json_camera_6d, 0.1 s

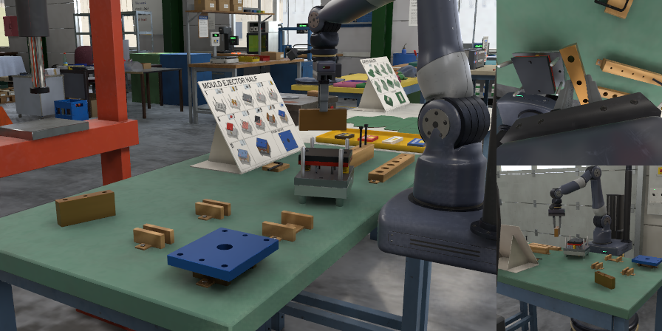R 199 -158 1465, 1 97 23, 1 -23 97, 26. Base. Camera 1252, -1 -97 -23
{"arm": {"position": [0.199, -0.158, 1.465], "rotation": [-1.000, 0.005, 0.015, 0.013, -0.235, 0.972], "gripper": 0.026}, "base": [0.000, 0.000, 0.000]}

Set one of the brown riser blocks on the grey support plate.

{"arm": {"position": [0.206, -0.155, 1.417], "rotation": [-0.983, -0.035, 0.182, 0.186, -0.233, 0.955], "gripper": 0.000}, "base": [0.000, 0.000, 0.000]}
